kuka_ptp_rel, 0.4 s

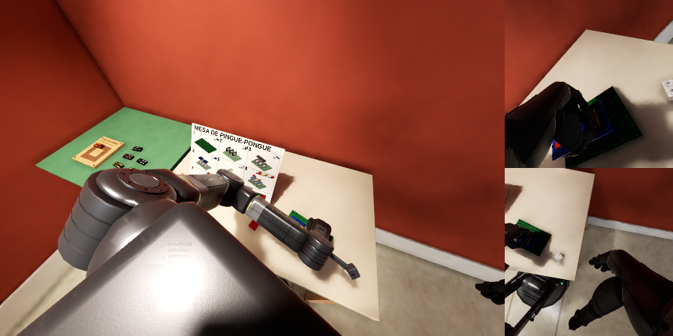R joints 67 79 -64 111 -80 85 -143, 332 -330 314, -57 29 -77, 81 8 -57, 96, tips 15 -12 123, 21 106 124, 4 106 125, -13 107 122, -28 104 102. L joints 38 16 -88 106 0 -92 91, 336 -20 65, 2 0 -100, -100 -6 -2, 0, tips 17 -37 106, 20 -52 108, 6 -43 74, -10 -41 66, -22 -39 60. Torso joints 399. Base. Head 40 52. Camera 48 45 724, 47 40 -79, 64 -77 0

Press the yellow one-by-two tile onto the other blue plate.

L: PTP_REL {A1 -0.25, A2 -0.19, A3 -0.10, A4 -0.75, A5 -0.28, A6 0.56, A7 0.10}
L: GRIP(0.2)
L: SET_thumb({thumb_x -0.2, thumb_y -4.5, thumb_z -0.1})
